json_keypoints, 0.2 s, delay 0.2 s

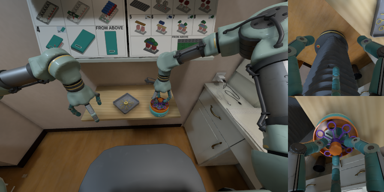R 514 -123 104, -1 -1 -100, 57 -82 0, 41, tips 0 -28 146, 24 14 146, -25 14 147. L 395 233 160, 0 0 -100, 94 -35 0, 99, tips 0 58 147, 50 -29 147, -50 -29 147. Base. Head -3 44. Camera 108 -3 534, 71 -4 -70, -5 -100 0
{"right": {"points": [515.0, -122.5, 223.6, 496.8, -98.4, 103.6, 531.2, -148.2, 103.7], "thumb": [0.0, -28.4, 146.5], "index": [24.2, 14.0, 146.4], "middle": [-24.8, 14.0, 146.6]}, "left": {"points": [395.1, 232.6, 280.3, 451.3, 211.6, 160.5, 339.6, 253.6, 160.2], "thumb": [0.0, 57.5, 146.9], "index": [49.9, -29.0, 146.8], "middle": [-50.2, -28.8, 146.8]}, "base": [0.0, 0.0, 0.000], "head": [-0.049, 0.769]}

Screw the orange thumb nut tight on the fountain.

{"right": {"points": [514.9, -120.5, 223.5, 489.1, -104.2, 103.5, 539.1, -139.5, 103.6], "index": [24.4, 14.1, 146.5], "middle": [-24.9, 14.1, 146.7]}, "left": {"points": [395.2, 232.4, 280.3, 451.6, 211.5, 160.4, 339.6, 253.6, 160.1], "thumb": [0.0, 57.7, 146.9], "index": [49.6, -28.5, 146.8], "middle": [-50.5, -29.0, 146.8]}, "base": [-0.1, 0.1, 0.000]}
